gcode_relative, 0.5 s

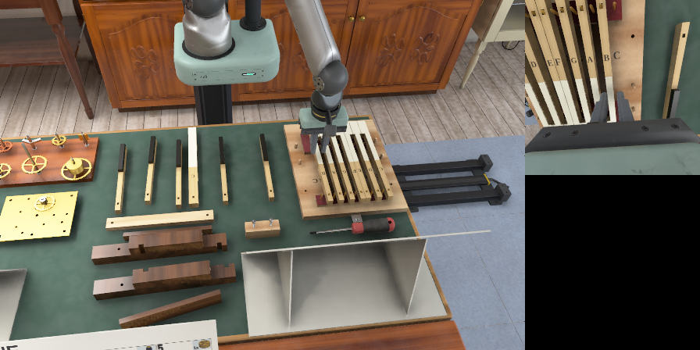R 482 262 72, 0 0 -100, 0 -100 0, 16. Base. Camera 1243 6 891, -64 9 -76, 12 99 2

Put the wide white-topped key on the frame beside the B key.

G91 G1 X-13.1 Y-86.4 Z15.0 A0.0 B0.0 C0.0 S33.7
